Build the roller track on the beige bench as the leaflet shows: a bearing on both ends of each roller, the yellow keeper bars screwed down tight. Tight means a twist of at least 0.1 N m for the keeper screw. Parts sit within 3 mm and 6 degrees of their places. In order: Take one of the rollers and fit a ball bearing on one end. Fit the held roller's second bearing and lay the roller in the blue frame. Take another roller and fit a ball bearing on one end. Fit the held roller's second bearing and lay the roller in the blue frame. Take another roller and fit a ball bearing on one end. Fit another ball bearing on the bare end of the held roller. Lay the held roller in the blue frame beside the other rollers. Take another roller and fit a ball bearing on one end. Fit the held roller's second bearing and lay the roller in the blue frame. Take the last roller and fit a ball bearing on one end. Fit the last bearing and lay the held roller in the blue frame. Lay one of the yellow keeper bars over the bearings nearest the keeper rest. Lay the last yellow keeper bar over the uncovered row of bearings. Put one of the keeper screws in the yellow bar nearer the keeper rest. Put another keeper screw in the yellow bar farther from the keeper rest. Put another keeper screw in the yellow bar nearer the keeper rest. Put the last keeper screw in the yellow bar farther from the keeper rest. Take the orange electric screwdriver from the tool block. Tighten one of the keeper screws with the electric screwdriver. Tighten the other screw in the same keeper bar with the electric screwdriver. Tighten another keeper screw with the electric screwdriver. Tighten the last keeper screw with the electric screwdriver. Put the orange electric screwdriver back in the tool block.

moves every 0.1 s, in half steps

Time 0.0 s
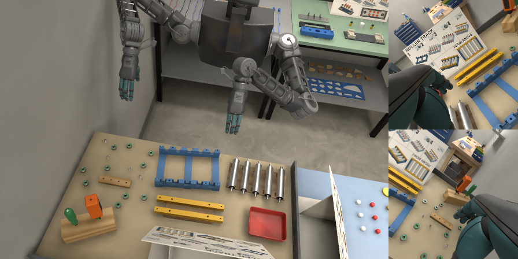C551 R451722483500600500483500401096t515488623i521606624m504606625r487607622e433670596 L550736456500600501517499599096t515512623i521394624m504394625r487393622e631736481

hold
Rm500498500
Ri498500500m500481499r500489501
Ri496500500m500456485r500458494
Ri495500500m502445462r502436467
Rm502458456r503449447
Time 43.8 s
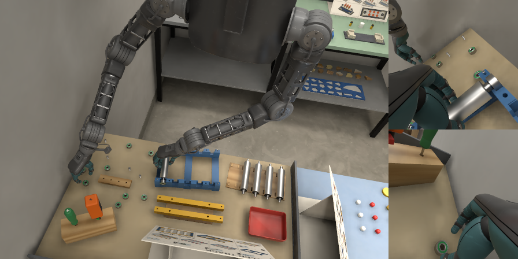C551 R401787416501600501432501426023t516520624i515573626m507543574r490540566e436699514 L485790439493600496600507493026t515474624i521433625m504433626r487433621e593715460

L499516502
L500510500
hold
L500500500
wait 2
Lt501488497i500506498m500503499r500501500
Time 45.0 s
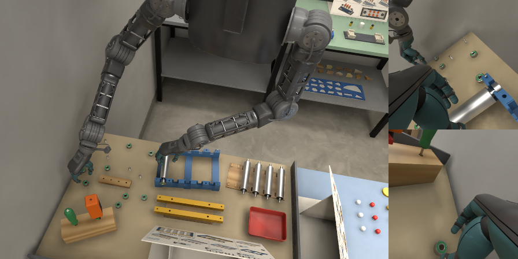C551 R401787416501600501432501426023t516520624i515573626m507543574r490540566e436699514 L490781439495600496600505492034t515478624i521429625m504429626r487429621e598715461

L610460488500506490500t500501500r500498500
L623482488501506488500
L627496488501506488500
L628498487501506488500t500499500
L628500487501508486500e596470493
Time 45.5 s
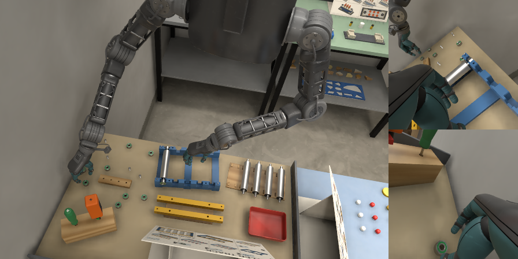C551 R401787416501600501432501426023t516520624i515573626m507543574r490540566e436699514 L522777435503600496599496487035t515478624i521429625m504428626r487428621e624712459

L627498488501508486500
R500500500 L626498490501506486500
L628498487501506486500
L627500485502506487500
L624500486501506488500
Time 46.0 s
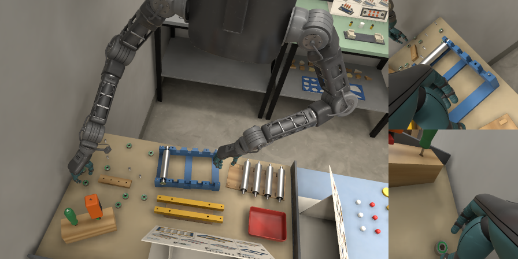C551 R401787416501600501432501426023t516520624i515573626m507543574r490540566e436698514 L554777432515599496597485481034t515478624i521429625m504428626r487428621e648700456

L620504488501506488500
L610512491500506490500
L577528492500504493500
L542536496
L513528499
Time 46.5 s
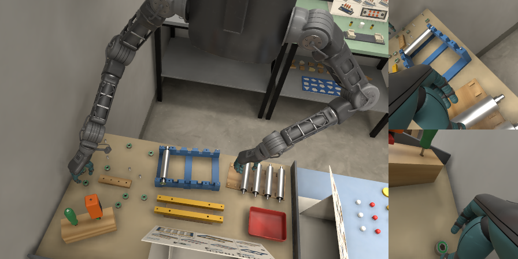C551 R401787416501600501432501426023t516520624i515573626m507543574r490540566e436699514 L575782430520598495595479478034t515478624i521429625m504428626r487428621e661689453

hold
hold
hold
R498518499 L502520501t500503500i500497500m500497500r500498501
R496536495 L503542500
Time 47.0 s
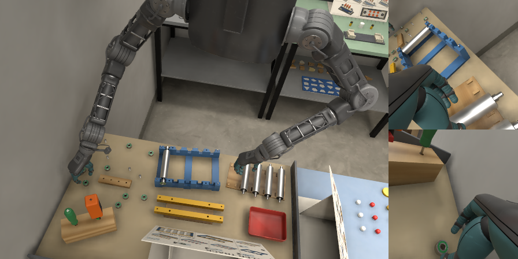C551 R401790416500600501432501426023t516520624i515573626m507543574r490540566e437699513 L575785430521598495595479478037t515479624i521427625m504427626r487427622e661689453

R498544496 L503554500i500498500
R500538497 L501552498t500501500
R500530500 L500540500
R500522500 L500528500
R500510500 Le494508508
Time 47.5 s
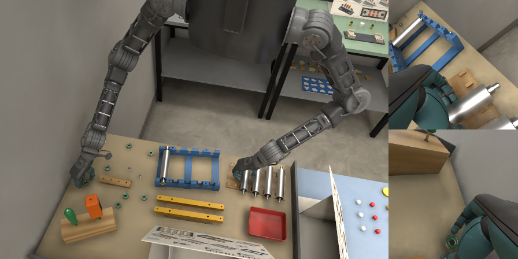C551 R400797416501600501432501426023t516520624i515573626m507543574r490540566e440702508 L575795430520598495595479478040t515481624i521426625m504426626r487426622e656694453

R500504500 L500506500
L502500501
Rt499500500
hold
Rt500505500i500494500 Lt500495500i500505500m500506500r500506500
Rt500505500
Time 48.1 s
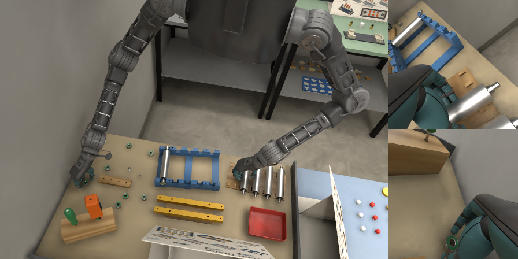C551 R400797415500600500432500426020t515522624i515571626m507543574r490540566e440702508 L575796430520598495595479478035t515478624i521428625m504428626r487429622e656694454

Ri500494499 Lt500495500m500506500r500506500
R502502501500500500500t500504500i500493499 Lt500496500i500505500m500501500r500502499
Rt500504500i500494500 Lt500496500
Rt500504500i500496500 Lt500497499i500501500m500503499r500502499
Rt499500500i500499500 Lt501489497i500505498m501506498
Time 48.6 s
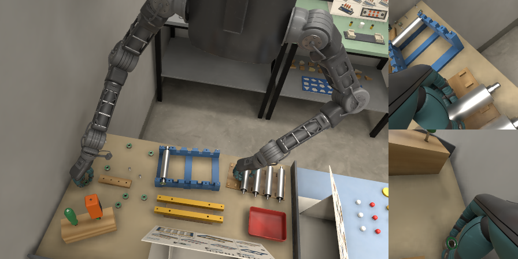C551 R400797416500600500432500426012t515527625i515565626m507543574r490540566e440702508 L575796430520598495595479478029t515475624i521431626m504431626r487431622e656694454

Rt500504499i501496499 Lt502480494i500510497m501508497r501503499
Rt500508498i501491498m500500497r500500497 Lt502478493i499512496m501508497
Rt501511497i502489497 Li499512497r501503499
R502490501m500500497r500500497 L500492500m500508498
R504470501t501512497i501488496m500500497r500500497 L500476500
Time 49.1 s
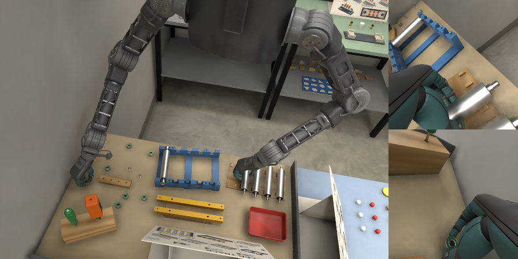C551 R401796416500600500432501426010t515528624i516564625m507543571r490540563e440702508 L575795430520598495595479478026t516473624i521432625m504432625r488432621e656694454

R517446500497502493500t501509498i501490497m500500497e477480532 L498452499500494500500
R543432502497506480500t501506499i501494498m500500497r500500497 L497430498500486500500
R575434505496510468500t501505499i501495499m500500497r500501497 L489414492501470498500
R601450507496514458500t501506499r500501498 L480412483502452497500
R616462507494514454500t500508498i500493498m500501498 L467420471502438497500
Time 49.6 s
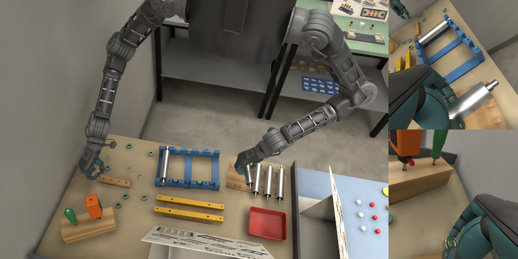C551 R418782417523597496428514432011t516528624i516564625m507543566r490541559e436697518 L572776428522597502597478502026t516473624i521431625m504432626r488432621e661689457

R617468508494516451500t501509498i501491498m500501498r500501499 L456436466502434497500
R617470508493516448500t500510498i501490497m500501498r500501498 L448450460502434497500
R617472508493516445500t501511497i502489497m500501498 L443464456502434497500
R617472508493516445500r500501498e519502531 L439472451502434497500
R618472511493518445500i502489497e524504532 L436476451504434495500
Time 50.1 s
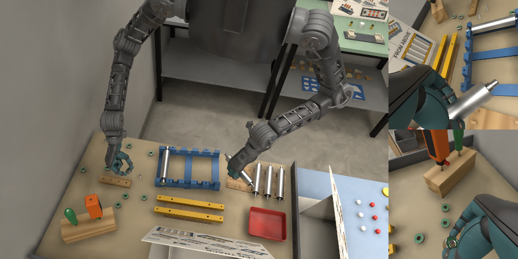C551 R450774418562577484432542440011t515529624i516564625m507545564r490542556e441698527 L558766417520597517580474554026t516473624i520431625m504432626r488432621e648701466

R619472510492518443500m500500499 L436476449502434497500t500480494i500513497m500508497r500502500
R621474511492518443500 L435478450502438497500
R621476511493516445500 L441480455502446497500
R621474511493516448500t501509498i501490497 L450482464501460498500
R622474509493516448500t501508498i501491497 L468488477500476497500
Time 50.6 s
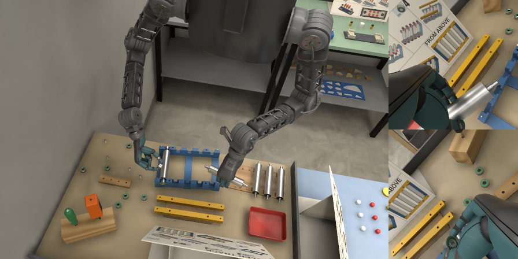C551 R481765420587539469450567445011t515528624i515564625m507545563r490543556e452701535 L544761407512596526546471584026t516473624i521432625m504432625r488432621e624712469

R625476509492516450500t500504500i500495499m499500501r500500501 L485494489498490499500
R624478506494514454500t500504499m499499502r500500502
R622482499495512459500m500499503r500499502
R603486491495510469500t501505499r500499502
R576494484497506480500
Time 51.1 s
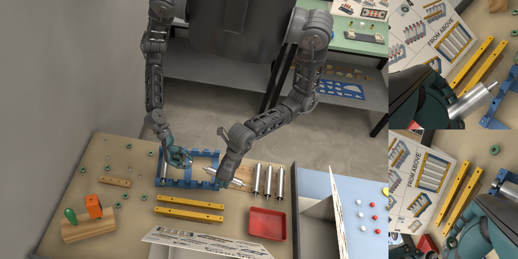C551 R508760420591507458469578446011t515528624i515564626m507544565r490542558e468705539 L543761406512596526544471585026t516473624i521432625m504432625r488432621e621713468

R545500486 Lt499479493
R520500492
R504500498500500500500
R500500500
hold
R503500500
